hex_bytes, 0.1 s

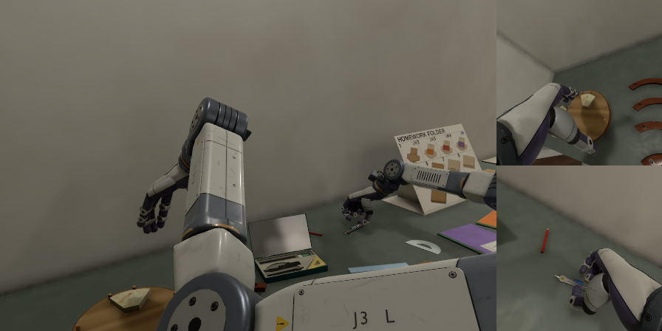R 326 512 1113, -25 95 -19, -60 0 80, 15, tips 18 26 107, 17 68 108, 6 44 74, -10 40 66, -22 39 59. L -133 280 614, 0 100 0, 87 0 -49, 96, tips 15 12 123, 21 -106 124, 4 -106 125, -13 -107 122, -28 -104 102. Base. Camera 1296, -1 26 97, 100 4 0

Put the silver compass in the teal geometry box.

7EE80784E7E17F6803D7C800800800800800800800800800800800800800800800800800800800800800000800800800800800800800800800800800800800800800800800800
